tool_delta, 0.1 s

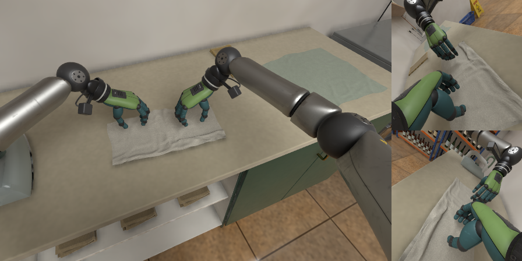R -7 500 462, 0 100 0, -96 0 -27, 43, tips 16 17 124, 21 75 125, 4 75 125, -13 76 121, -27 78 109. L -206 502 450, 0 100 0, -95 0 -31, 42, tips 15 -19 124, 21 -76 125, 4 -75 125, -12 -76 121, -28 -78 109. Camera 547, 0 77 64, 100 0 0

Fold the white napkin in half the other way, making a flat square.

R522542498500500499499t500500500m500500500l500500500 L482462497500500502501t500501500i499499500l500501500
